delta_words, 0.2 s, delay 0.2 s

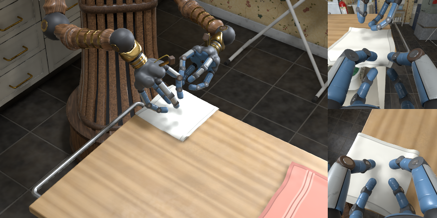R 58 1246 1452, 60 78 -18, -73 45 -52, 50, tips 0 -35 179, 35 0 179, 0 35 179, -35 0 179. L 121 1299 1642, -56 20 -80, -66 -69 29, 40, tips 0 30 179, 30 0 179, 0 -30 179, -30 0 179. Camera 2167, 2 66 75, 100 -2 0

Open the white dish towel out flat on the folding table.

R right 27 down 20 away 10 tipaway 1 ccw 1 tipleft 3 close 1i500500500m500500500r500500500 L right 0t500500500i500500500m500500500r500500500
